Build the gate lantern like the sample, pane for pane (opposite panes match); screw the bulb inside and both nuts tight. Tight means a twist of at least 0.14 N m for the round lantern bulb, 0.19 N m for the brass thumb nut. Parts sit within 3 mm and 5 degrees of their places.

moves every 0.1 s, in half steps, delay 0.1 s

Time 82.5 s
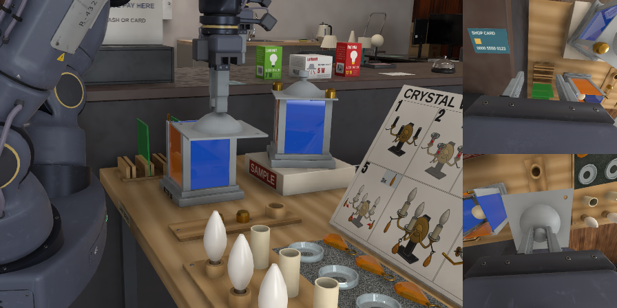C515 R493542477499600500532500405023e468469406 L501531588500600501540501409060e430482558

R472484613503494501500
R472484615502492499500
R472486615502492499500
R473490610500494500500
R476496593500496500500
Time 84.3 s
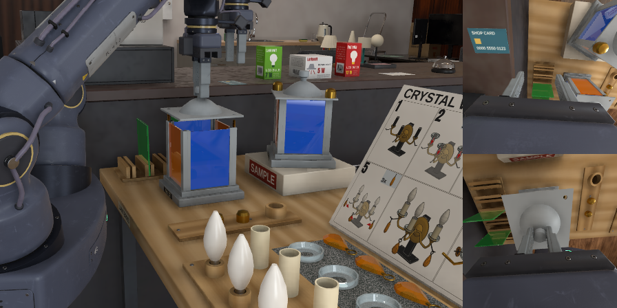C515 R484544522499600500540500409023e467485446 L501531588500600501540501409060e430482558

hold
R498498497
R499500496
R501504497
R501506497
R498508497
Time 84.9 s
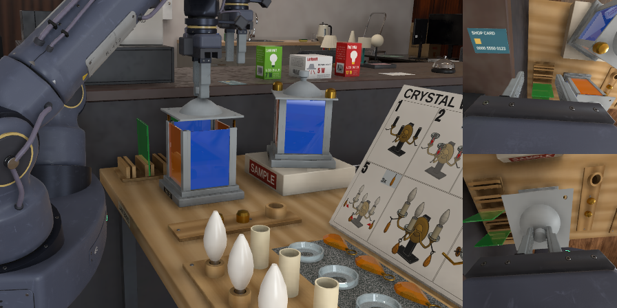C515 R484544522499600500540501409023e467485445 L501530588500600501540501409060e430482558

R498508497
R498508497
R499508498
R499508498
R499508498
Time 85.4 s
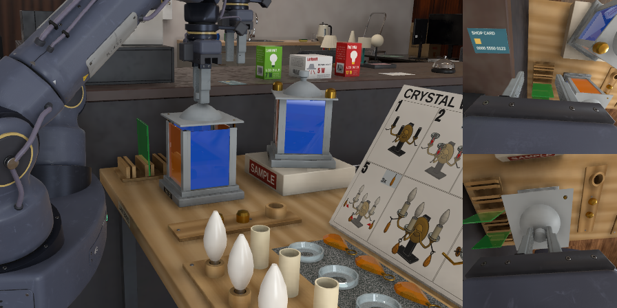C515 R484547522499600500540501409023e468485445 L501531588500600501540501409060e430482558

R499508496502500499500
R499508496
R498506497
R499504498
hold
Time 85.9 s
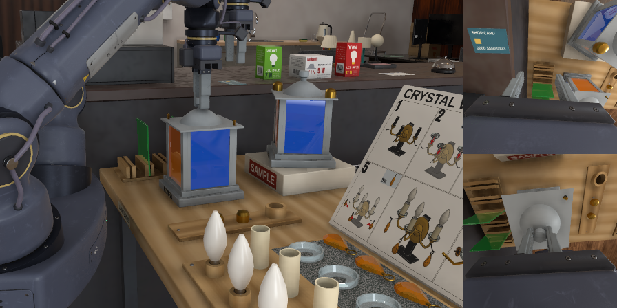C515 R484550522500600501540501409023e468485445 L501530588500600501540501409060e430482558

R499496498
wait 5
R499500498500500500521
hold
hold
R499498498
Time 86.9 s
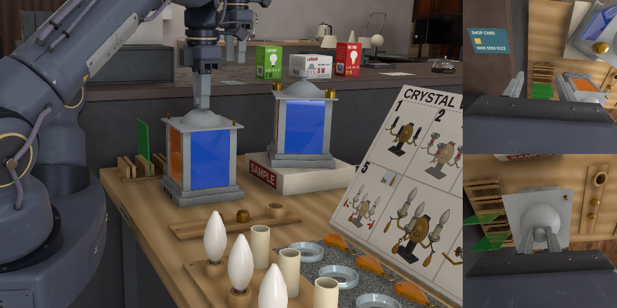C515 R484550522499600501540501409023e468485445 L501530588500600501540501409060e430482558

hold
hold
R498496497
R502472492500498500500
R506446484500496500500
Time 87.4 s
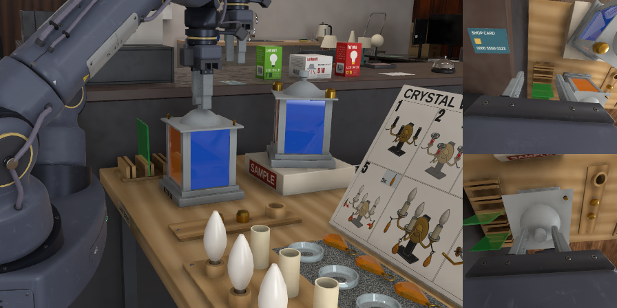C515 R484549522499600501541501409044e468485445 L501531588500600501540501409060e430482558

R523458448500488500503
R542496412500480500500
R555534388500476500500
R553556389500474500500
R549576397500474500497e542500419
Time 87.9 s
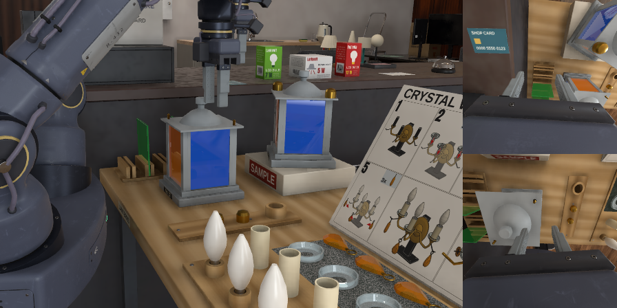C515 R493547504499600501553501415047e472479431 L501530588500600501540501409060e430482558

R546588404500474500500
R542594412498474501500
R539594418498476501500
R532594433500480500500
R520586455502486499500
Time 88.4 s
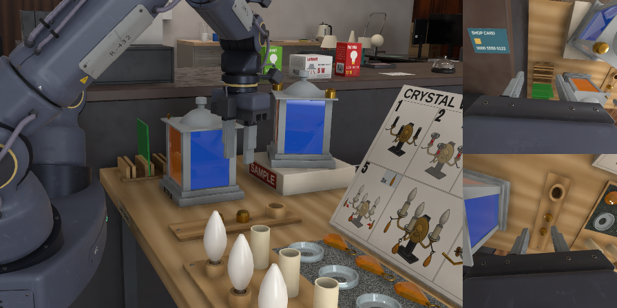C515 R505573480499600500572501431042e483482412 L501530588500600501540501409060e430482558

R509574474
R504560488499498498500
R501536494
hold
R498500497
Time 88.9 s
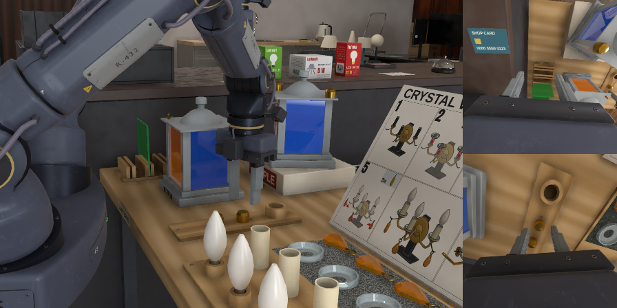C515 R507586477499600500574501433042e486486412 L501531588500600501540501409060e430482558

hold
R499502498
R499516498
R497534499e516522506
R496544498e518526509
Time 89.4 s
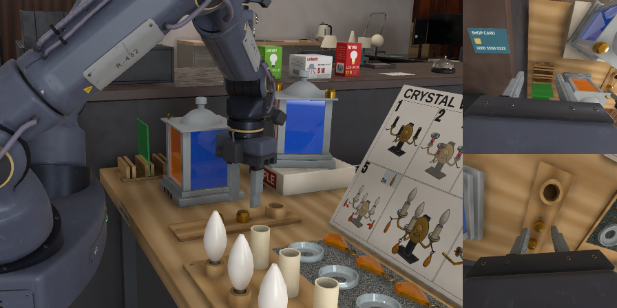C515 R507589477499600500574500433042e488488413 L501530588500600501540501409060e430482558

R498542497
R498524497
R497508499
hold
R499500498501500502476
hold
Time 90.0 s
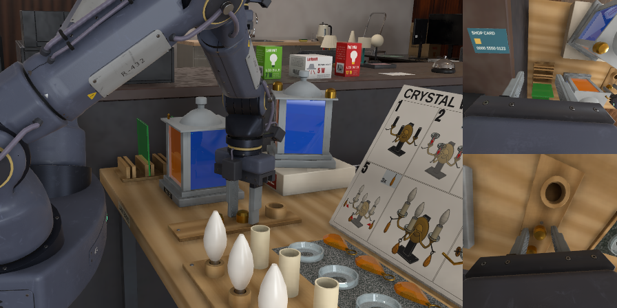C515 R506595477499600500574500433042e490491415 L501530588500600501540501409060e430482558

R499498498500500500500
hold
R499498498
hold
hold
hold
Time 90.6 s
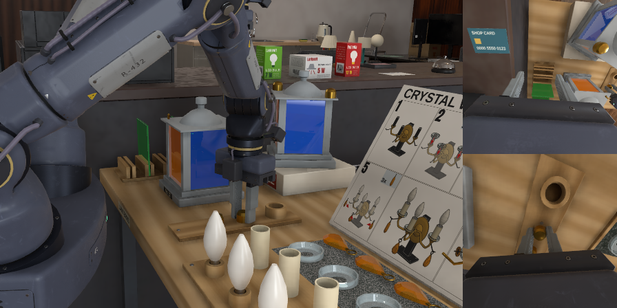C515 R507596477499600500574501433024e490491415 L501530588500600501540501409060e430482558

R499472498
R497442499500494500500
R497412509500472500500
R493402519500446500500
R494410531500420500500
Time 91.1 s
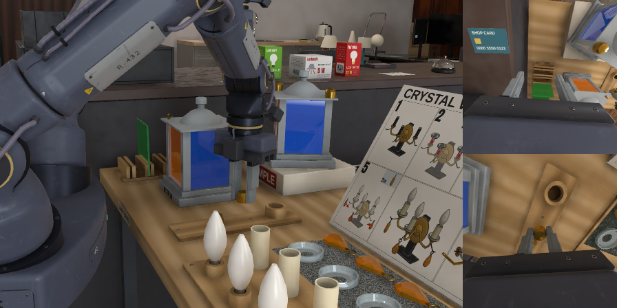C515 R506583478499600500582501443024e487487412 L501530588500600501540501409060e430482558

R493430536500404500500
R495444542500394500500e514520514
R495454542500392500500e516524520
R495460542500390500500e515526526
R492462542502390499500e510524529
